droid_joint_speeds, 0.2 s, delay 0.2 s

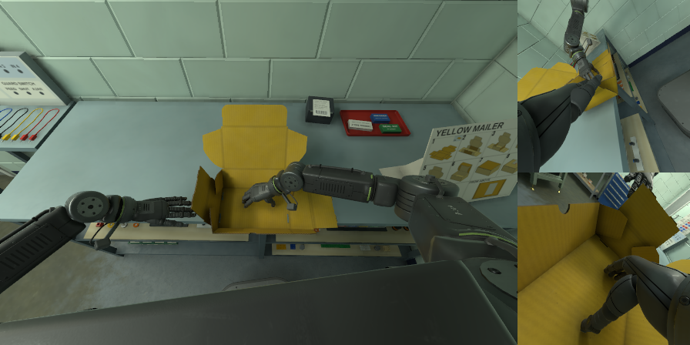R joints 45 39 -83 97 74 -39 -35, 408 -44 813, 1 3 -100, 11 99 3, 81, tips 13 -10 102, 18 89 104, 3 90 105, -11 90 102, -24 87 86. L joints -1 68 -25 118 93 -53 -59, 346 233 897, 2 -8 -100, -18 98 -8, 22, tips 46 -88 62, 22 -120 82, 4 -125 90, -15 -122 82, -33 -103 72. Torso joints 802. Base. Head -7 56. Camera 121 -7 1459, 55 -7 -83, -12 -99 0

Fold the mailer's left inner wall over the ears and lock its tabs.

[0.00, 0.00, 0.00, 0.01, -0.01, 0.00, 0.01, 0.11, 0.000, 0.000, 0.000, 0.000, 0.000, 0.000, 0.000, 0.000, 0.000, 0.000, 0.000, 0.000, 0.000, 0.000, 0.000, 0.40, -0.27, -0.24, -0.13, -0.08, -0.30, -0.03, 0.71, 0.000, 0.000, 0.000, 0.000, 0.000, 0.000, 0.000, -0.003, -0.008, 0.000, 0.000, 0.000, 0.000, 0.000, 0.000, -0.002, 0.000, 0.000, 0.00, 0.00, 0.00]
